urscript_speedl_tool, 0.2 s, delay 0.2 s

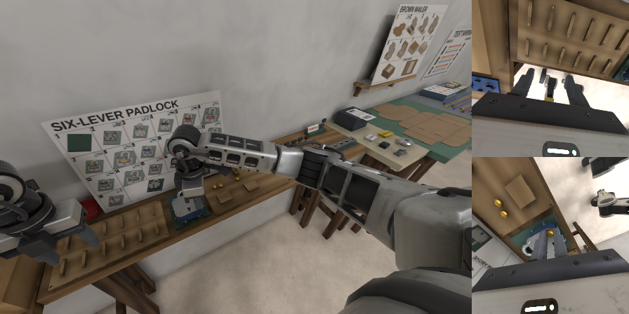R -107 428 312, 0 100 0, 20 -1 -98, 13. L -345 396 164, 0 100 0, 88 0 48, 61. Base. Camera 489, 0 64 77, 100 0 0

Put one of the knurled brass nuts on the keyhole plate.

speedl(in_tool([0.004, -0.003, 0.001, 0.00, 0.00, 2.25]), a=5) # right
rq_move(255) # right
speedl(in_tool([0.000, 0.000, 0.000, 0.00, 0.00, 0.00]), a=5) # left
rq_move(113) # left
set_base([0.000, 0.000, 0.00])
